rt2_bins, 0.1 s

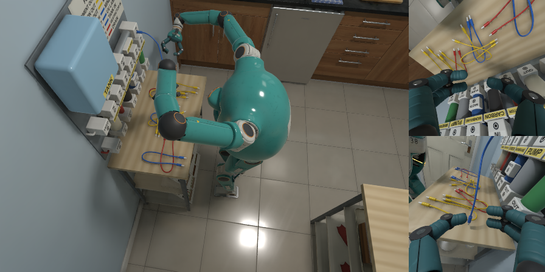R 469 -376 1000, 7 94 -33, 93 6 36, 30, tips 0 -24 129, 12 23 131, -12 23 130. L 395 28 1131, 21 -15 -97, 58 82 0, 30, tips 0 25 129, 12 -23 130, -12 -23 131. Base. Camera 94 749 2109, 7 -48 -88, -99 -15 0

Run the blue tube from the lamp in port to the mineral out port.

0 127 132 119 133 133 118 195 128 128 128 128 128 128 128 128 128 128 128 128 128 128 128 193 128 128 128 128 128 128 128 128 128 128 128 128
